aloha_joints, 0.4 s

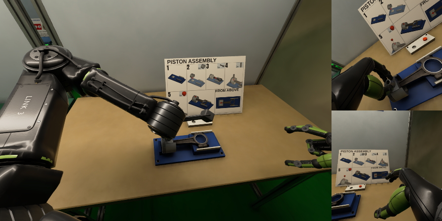R joints -9 55 23 132 75 -46 35, 429 -253 166, 35 66 -66, 91 -6 41, 86, tips 15 -4 125, 24 97 126, 6 97 126, -10 40 66, -21 39 59. L joints 109 33 -104 133 65 -98 126, 400 113 112, 6 -3 -100, -90 -44 -4, 10, tips 15 -32 124, 25 -56 126, 7 -58 125, -10 -43 56, -22 -42 51. Torso joints 383. Base. Head 18 41. Camera 101 25 500, 71 24 -66, 32 -95 0
[1.896, 0.570, -1.809, 2.324, 1.141, -1.705, 2.206, 0.10, 0.015, -0.032, 0.124, 0.025, -0.056, 0.126, 0.007, -0.058, 0.125, -0.010, -0.043, 0.056, -0.022, -0.042, 0.051, -0.166, 0.961, 0.394, 2.304, 1.303, -0.804, 0.615, 0.89, 0.015, -0.004, 0.125, 0.024, 0.097, 0.126, 0.006, 0.097, 0.126, -0.010, 0.040, 0.066, -0.021, 0.039, 0.059, 0.383, 0.000, 0.000, 0.000, 0.322, 0.719]

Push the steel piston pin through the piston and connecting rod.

[1.870, 0.565, -1.828, 2.329, 1.108, -1.701, 2.223, 0.00, 0.017, -0.042, 0.121, 0.022, -0.049, 0.123, 0.006, -0.054, 0.123, -0.010, -0.043, 0.056, -0.021, -0.041, 0.051, -0.166, 0.961, 0.395, 2.304, 1.303, -0.804, 0.614, 0.89, 0.015, -0.003, 0.125, 0.024, 0.098, 0.125, 0.006, 0.097, 0.126, -0.010, 0.040, 0.066, -0.021, 0.039, 0.059, 0.383, 0.000, 0.000, 0.000, 0.320, 0.718]
